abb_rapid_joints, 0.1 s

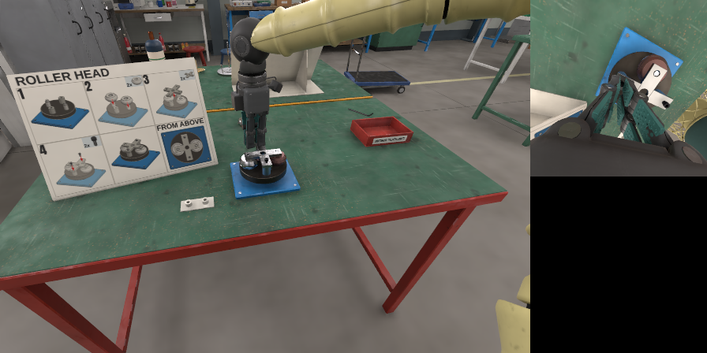R joints 135 28 54 103 -53 -73 -46, 701 -65 923, 0 0 -100, -97 -23 0, 8. Torso joints 405. Camera 135 -12 1264, 76 -11 -64, -14 -99 0
MoveAbsJ [134.9,27.7,53.8,103.0,-53.3,-73.2,-46.3], vmax, fine, tool0;
g_MoveTo 7.7;
Set_torso [405.0];

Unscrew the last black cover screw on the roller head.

MoveAbsJ [131.7,30.3,58.6,103.9,-56.6,-76.5,-71.6], vmax, fine, tool0;
g_MoveTo 0.2;
